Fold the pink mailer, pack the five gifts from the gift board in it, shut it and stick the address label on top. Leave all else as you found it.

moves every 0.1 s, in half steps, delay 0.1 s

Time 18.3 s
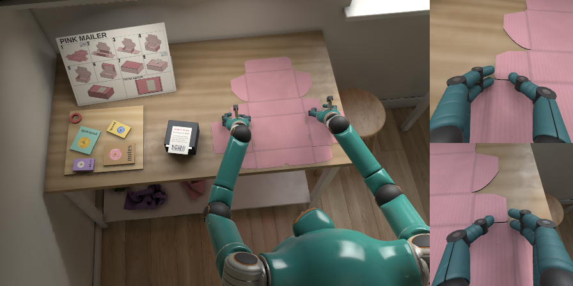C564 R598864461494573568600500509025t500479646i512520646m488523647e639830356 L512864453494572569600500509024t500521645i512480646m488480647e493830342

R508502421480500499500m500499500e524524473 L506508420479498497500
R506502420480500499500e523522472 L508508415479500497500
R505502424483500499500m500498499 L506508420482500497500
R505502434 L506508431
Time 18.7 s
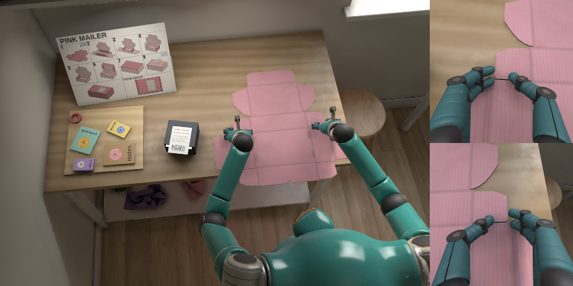C564 R600864444495581558600500509025t500479646i512520646m488523647e644835350 L513864435494581559600500509024t500521645i512480646m488480646e489836334

R504502451m500497499 L505508448
R503502476m500497500 L503508473
Rm500497500 L501508492
R499502501m500497500
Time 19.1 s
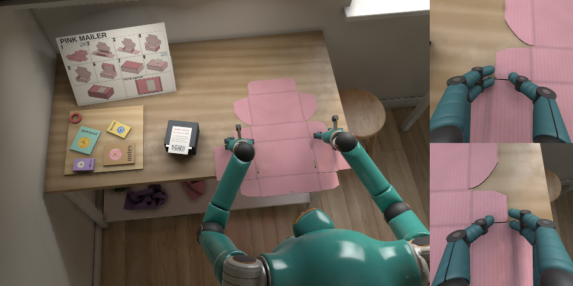C564 R601864437495582557600500509024t500479646i512520646m488521647e646838346 L514864429494581558600501510024t500521645i512480646m488480646e488838329

hold
R494486500 L503492495m500499501
R487454501497500500500 L506460486501504499500
R468440497490500498500t500493500i500508500m500507500 L516446470506512498500e480500486
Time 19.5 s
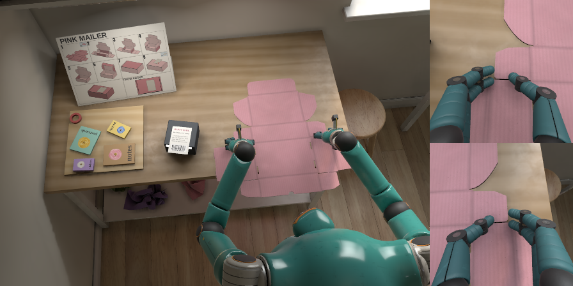C564 R600860437495583556600500509023t500479646i512520646m488519647e645837348 L515861427495581558600500508024t500521645i512480646m488479647e488838329

R436462482480500496500t500492500i500509500m500509500 L529474437510520496500e472518450
R415492471473500494500t500494500i500506500m500507500 L539508412513526497500t500498500i500501500m500503499e472536418
R413500468473500494500t500490500i500510500m500511500 L542516409514526495500t500495498i500504499m500506498e474534408
R413498468473502494500t500494500i500506500m500506500 L541512410514526495500t500499500i500501500m500503499
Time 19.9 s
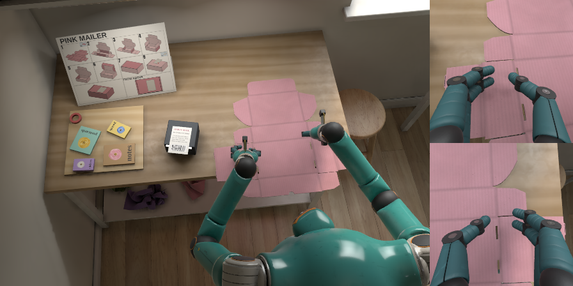C564 R583855431498591541600498510041t500470646i512528647m488528647e631831356 L523858411508575565600498491021t500519645i512481646m488482646e482844314

R413500468472502495500t500488500i500513500m500513500 L539514412512528495500m500500501
R421516471475500496500t500496500i500505500m500505500e429466520 L539518409512528495500m500498501
R445540480483500496500t500489500i500511500m500511500e454482506 L541516410514526495500m500499500
R468554488490500498500e472498495 L541516410514526495500t500499500i500501500m500502499
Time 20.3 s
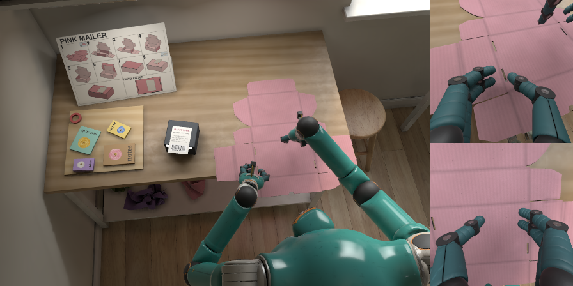C564 R566861425502597524599495509064t500459646i512540647m488540647e616825360 L533861389526567570595497468020t500519645i512482646m488482647e477847293

R486544494494500500500 L542514412513528497500t500494498i500504499m500506498
R499528499 L542512412513528497500t500498500i500501500m500501500e471484416
R501524501 L544514411514528495500t500493498i500505499m500505499e471478419
R503528500t500498500 L539532420512526495500t500500501i500500501m500500501
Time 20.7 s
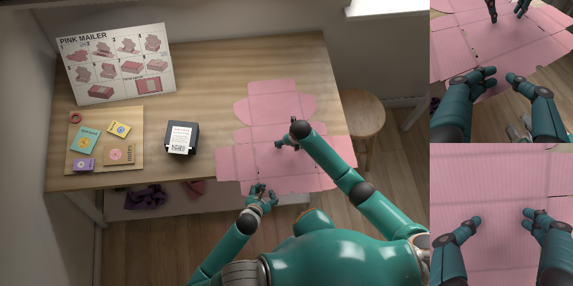C564 R565865424501597523599496510071t500456645i512544647m488544647e615825359 L542863371540559570587499451014t500516644i512484646m488485646e471844274

R503528500t500497500m500501500 L524560449510522496500t500495498i500505499m500504499
L511580479509518495500t500503502i500499501m500498501
Rt500496501 L503590503507514496500t500503501
Rt500495501 L501574531504510499500m500497501
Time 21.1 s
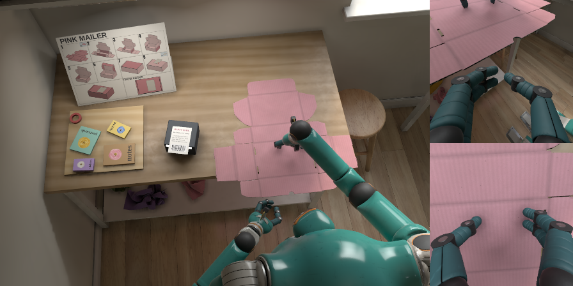C564 R565865424501597523599497510071t500457645i512544647m488546646e614826359 L546880364551554567580500440012t500515645i512486646m488486646e468841268

L503534570e495508576
Rt500494501 L504504577i500499500e497508578
Rt500493501 L501496547
Rm500499502
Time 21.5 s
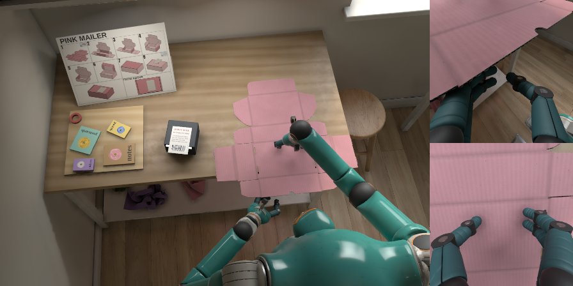C564 R565865424501597523599497510071t500456645i512544647m488545646e614826359 L546884376553553566578500438015t500517645i512484647m488484647e468842281

Rt500492502
hold
Rt500492501
hold
Rt500491500 L498498507
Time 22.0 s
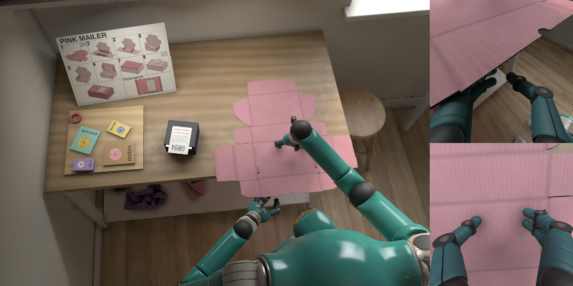C564 R565865424501597523599497510072t500456646i512544647m488545647e615826359 L546884376552553567578500438016t500517645i512484647m488484647e467842281

Rm500501501
hold
Rt500491500
Rt500490500
L501494501
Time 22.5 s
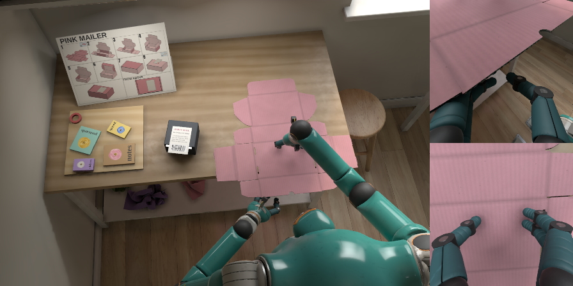C564 R565865424501597523599496510072t500455645i512544647m488544647e615826359 L546884376552553567578500438016t500517645i512484647m488484647e467842281

Rm500502501 L508462491497494503500
L515426481493488504500
Rt500489500 L516408491491482505500e542522490
L512410513491478508500e552528523
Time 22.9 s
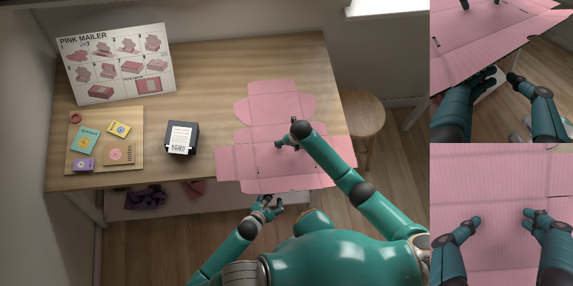C564 R565865424502597523599496510074t500453645i512544647m488544647e614825359 L549871373546557568583499445016t500517645i512484647m488484647e473845277

Rm500503501 L506418537487476509500
Rt500493501m500502501 L502430554481474512500i500499500
Rt500501500i500497500m500498500 L500444567477474513500
Rt500506500i500495500m500495500 L499456571475476511500
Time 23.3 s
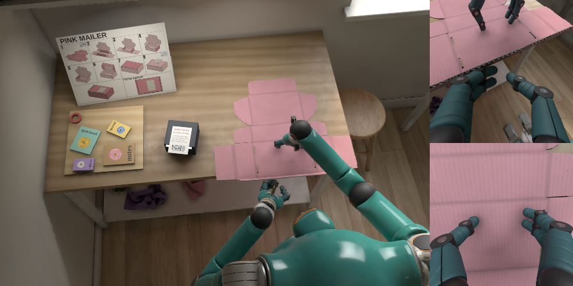C564 R565865425501597523600496509075t500452645i512544647m488544647e614825359 L549856383528569567592500462015t500517645i512486646m488484647e487851295

Rt500509500i500493500m500493500 L497476569475480511500
R504528499t500508500i500496500m500494500 L496492571474484510500i500496501e542478607
Rt500506500i500500499m500495500 L495504561475490508500i500495502
Rt500505501i500503500m500496501 L496510549480494507500i500494502
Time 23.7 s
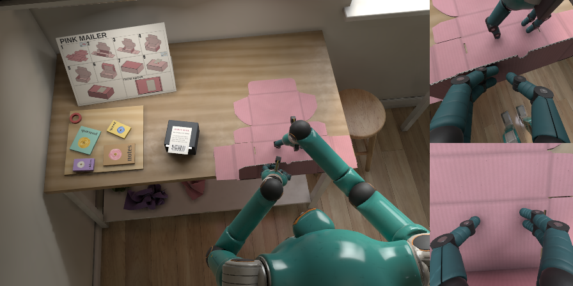C564 R565865425501597523599497509071t500454645i512539646m488546646e614825359 L548854395516582556596500473014t500517645i512487645m488484647e497847317

Rt500503501m500497501 L496512535486498505500
Ri500503501 L498512525i500493502
Rt500502500 L499508517
Ri500502500m500498501 L498504507i500493503
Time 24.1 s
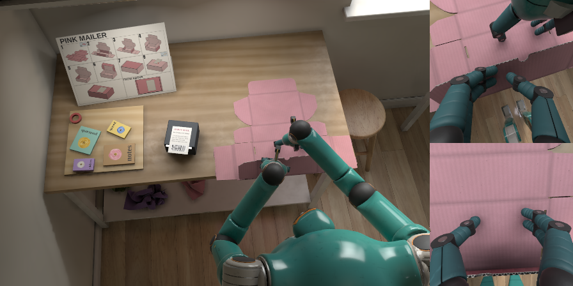C564 R565865425501597523600497509073t500454645i512542647m488546646e614825359 L547855400514585550596500474015t500517645i512486645m488484647e499845322

Rt500501501 L501496486507500499500
Rt500501501 L501490462514502495500i500493503
Ri500501500 L502486445510500496500
L501482443500494500500
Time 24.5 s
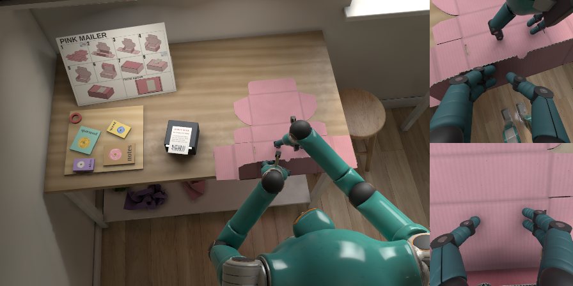C564 R565865425501597523600497509074t500454645i512543647m488546646e614825359 L548853393515581556596500474017t500517645i512481648m488484647e498848315

L491468465489488502500i500498500e513498515
L476450492481484503500i500499500e508476560
Rm500499501 L461448516477482501500t500507500i500493499m500493500e463446594
L441470545475482498500t500509500m500491500e435434590
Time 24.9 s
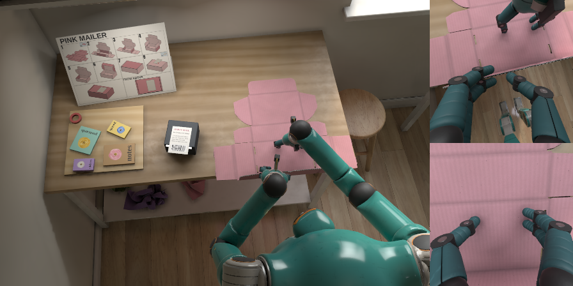C564 R565865425501597523600497509074t500454645i512544647m488545646e614825359 L543843389509587548599499484020t500518645i512479648m488483647e496843325

L422490569473482497500t500506500i500498499m500494500e438436571
L422500580473482497500t500510500i500493499m500489500e441434560
L430508586473484497500t500506500i500496500m500494500e441424557
L443522593473486494500t500513500i500488500m500487500e453418555
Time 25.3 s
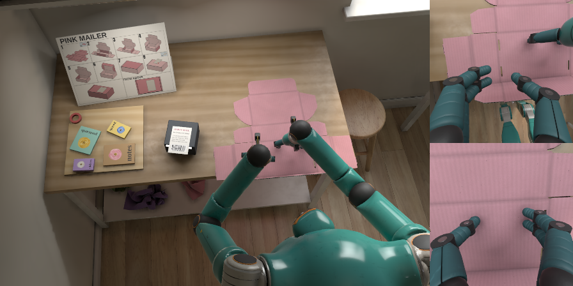C564 R565865425501597523600497509074t500454645i512544647m488546646e614826359 L527843405505595531600495498040t500529646i512472647m488472647e482828339

R507528499503500497500 L456536592473490494500t500504500i500496500m500495500e478426554
R506528498513498497500 L465542590475492496500t500510500i500489500m500489500e508442554
R507528496520498496500 L472542583479494495500t500503500i500497500m500497500e532454552
R507528496520498496500 L479536572482496495500t500511500i500489500m500489500
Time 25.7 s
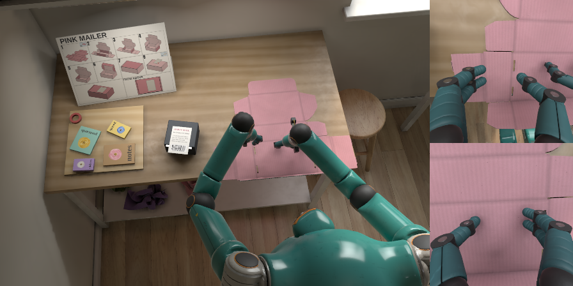C564 R565865424501595532599496510074t500454645i512544647m488546646e617829356 L518851423508599512599491507058t500538646i512463647m488463647e483814351

R507528499517498495500 L482530561486498496500t500516500i500484500m500484500
R507528499516498497500 L484532554487498498500t500520500i500480500m500480500
R508528501516498497500 L487528546489498499500
R508530501517498495500 L494516524
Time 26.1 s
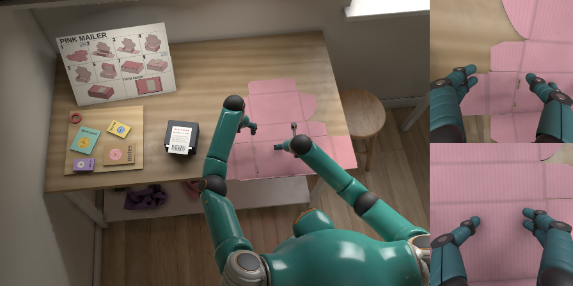C564 R565865424500589545599495510074t500454645i512544647m488546646e620833352 L514857434511599501599489510095t500557646i512445647m488445647e493803361

R508530501523498496500 L499508508
R508532501524500494500
R507532502520500496500
hold
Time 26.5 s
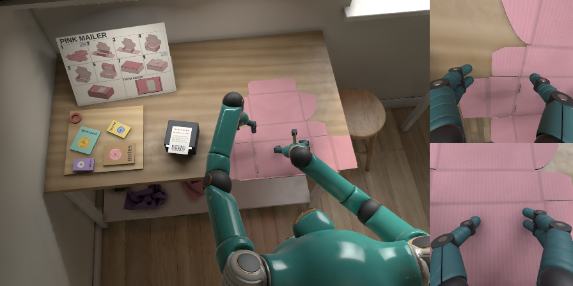C564 R565864423500580560599493510073t500455645i512544647m488546646e624838347 L514857435510599501599490510100t500559646i512442647m488442647e494803361

hold
R508530506
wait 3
L500506503
hold
L501506504
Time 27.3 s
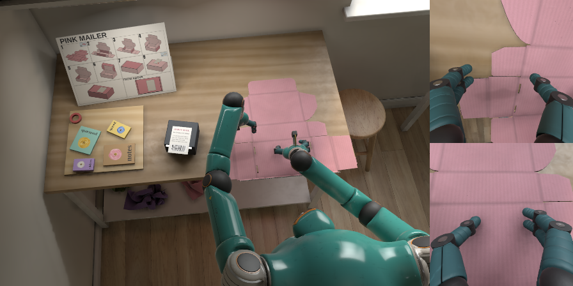C564 R564864423500579561599493510073t500455645i512544647m488546646e624838347 L514857435510599501599490510100t500559646i512442647m488442647e494803361

hold
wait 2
Lt500501500i500499500m500499500
Lt500505500i500494500m500494500
Lt500510501i500489500m500489500
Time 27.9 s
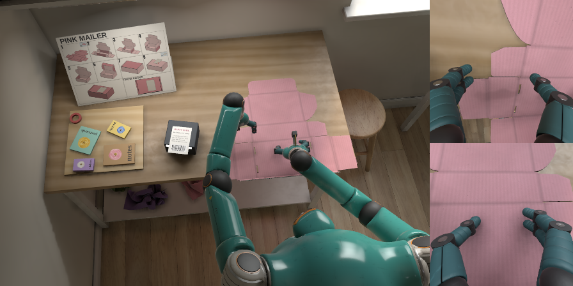C564 R565864423500579561599493510073t500455645i512544647m488546646e624838347 L514858435510599501599490510106t500562646i512439647m488439647e494803361

Lt500510501i500486500m500487500
Lt500510500m500489500
Lt500507499
Lt500504499i500499500m500498500
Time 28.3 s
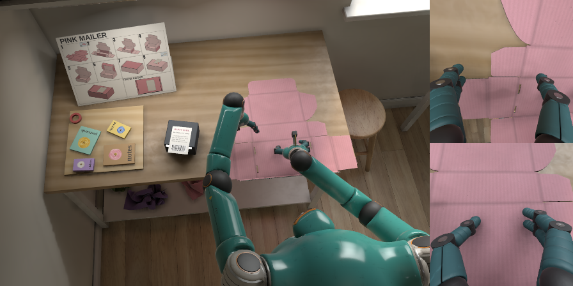C564 R565864423500579561599493510073t500455645i512544647m488546646e624838347 L514858435510599501599490510126t500574646i512426647m488426647e494803361

hold
Lt500499500m500501500
Lt500496502i500502501m500503501
L500506503t500486504i500510503m500511503
L498510504t500496499i500504499m500504499
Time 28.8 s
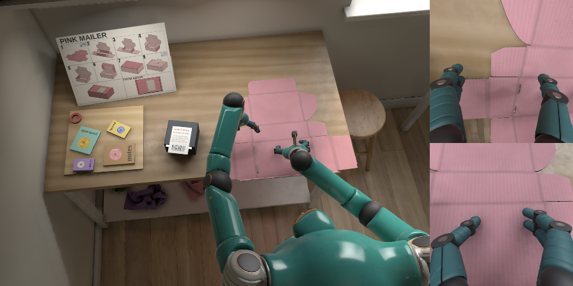C564 R565864423500579561599493510073t500455645i512544647m488546646e624838347 L514858435510599501599490510126t500573647i512427647m488428647e494803361

L500510506t500499498i500503498m500502498
L501508504t500497498i500504498m500503498
L501508504t500492502i500505502m500505502
L500510506t500499500i500503500m500503500
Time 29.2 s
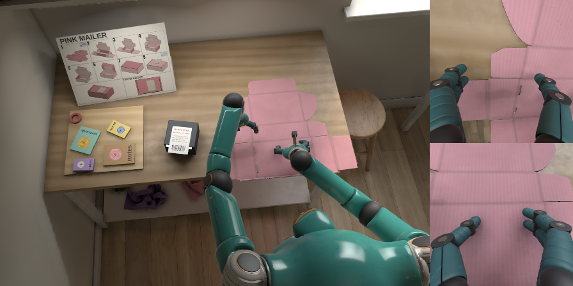C564 R565864423500579561599493510073t500455645i512544647m488546646e624838347 L515859435510599501599490510111t500564647i512436647m488435647e495803361

L500510506t500498499i500504499m500504499
L501508504t500493498i500508498m500508498
L501508504t500491499i500510499m500510499
L501510504t500492500i500511500m500511500
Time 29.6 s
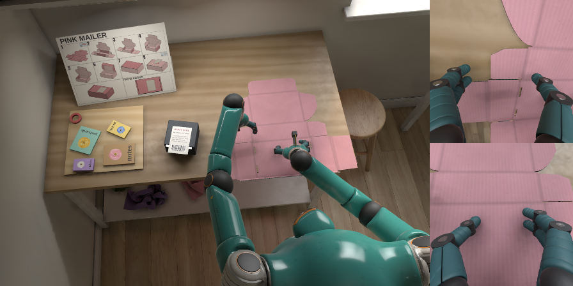C564 R565864423500579561599493510073t500455645i512544647m488546646e624838347 L515860435510599501599490510100t500559646i512442647m488442647e496803361

L500510506t500494500i500506500m500506500
L498508504t500494500i500506500m500505500
L498508504500502500500t500494500i500506500m500506500
L498508504t500493499
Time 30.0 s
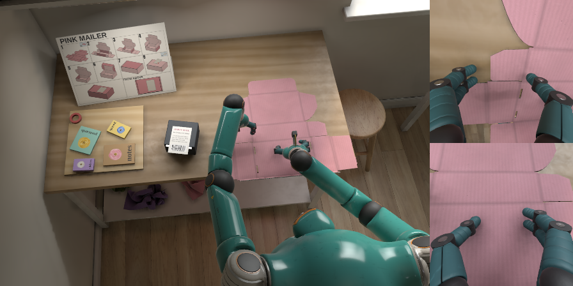C564 R565864423500579561599493510073t500455645i512544647m488546646e624838347 L515861435510599501599490510083t500551646i512451646m488450646e496803361

L500508506t500492496i500506497m500506498
L500508506t500492494i500505496m500510490
L500510503t500493492i500507492m500507492
L500510503t500495492i500510486m500508489
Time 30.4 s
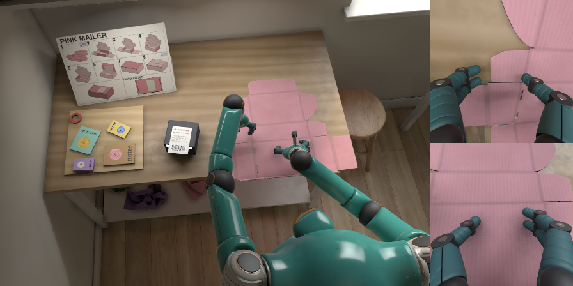C564 R565864423500579561599493510073t500455645i512544647m488546646e624838347 L515863436510599501599490509062t500540640i512460642m488463639e497803361

L500510506t500497494i500504493
L501516504t500498496i500504493m500504493
L503530503
L503536503t500499498m500501498
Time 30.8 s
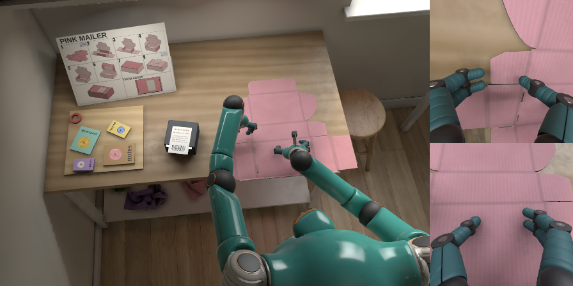C564 R564864423500579561599493510073t500455645i512544647m488546646e624838347 L515866436510599501599490509051t500536633i512468632m488468631e498804362

L501526504t500498498
L501514504t500496498i500501500m500502500
L501510504t500496502i500504499m500504499
L505508503t500494500i500506498m500506498
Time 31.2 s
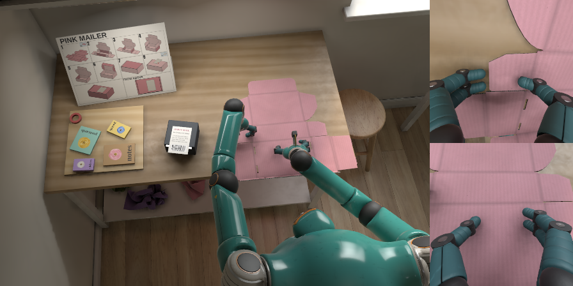C564 R564864423500579561599493510073t500455645i512544647m488547646e624838347 L515869436510599501599490509048t500533631i512468631m488469630e500804362

L511506503t500500498i500499500m500498500
L517508504t500503497
L527506506i500496501
L524504506t500502499i500498501m500498501
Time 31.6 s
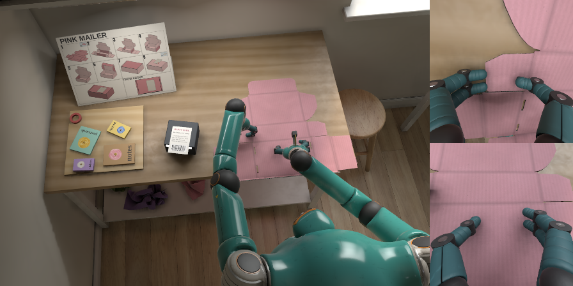C564 R564864423500579561599493510073t500455645i512544647m488547646e624838347 L517869436510600501599490509048t500533630i512468630m488468630e502803362

L518502505i500501501m500501501
L514496504i500504501m500504501
L512490505m500506500
L511480503i500508499m500508499
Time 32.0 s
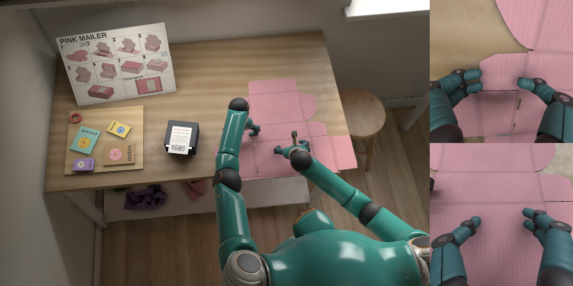C564 R564864423500579561599493510073t500455645i512544647m488547646e624838347 L519868436509600501599491509055t500534629i512462632m488462632e502803362

L512470505m500509499
L517468504i500510498m500510498
L522466504i500510498m500510498
L522474504i500510497m500511497
